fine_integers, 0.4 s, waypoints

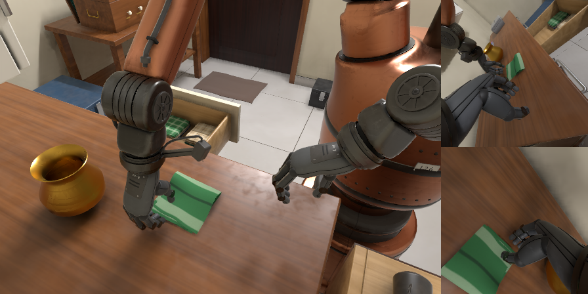R 540 -372 897, -45 4 -89, 89 -7 -45, 27, tips 13 20 104, 18 59 105, 4 59 105, -10 59 102. L 437 -163 952, -1 0 -100, -29 96 0, 36, tips 12 -15 104, 17 -64 105, 3 -64 105, -11 -64 102. Camera 763 -144 1319, -66 -34 -67, -45 89 -1
53967,-37187,89734,-20327,-18674,4408,2651,1251,1957,10416,1753,5883,10521,356,5853,10546,-1021,5893,10238,43704,-16255,95241,4646,-30939,-5,3627,1238,-1495,10429,1724,-6402,10524,328,-6362,10489,-1071,-6386,10227

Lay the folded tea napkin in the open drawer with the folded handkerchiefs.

54417,-37181,91134,-19881,-20703,3580,2678,1242,1879,10417,1756,5877,10523,360,5845,10549,-1105,5838,10230,43676,-16245,95245,4836,-30896,-11,3658,1223,-1507,10429,1720,-6396,10526,325,-6348,10487,-1136,-6306,10205
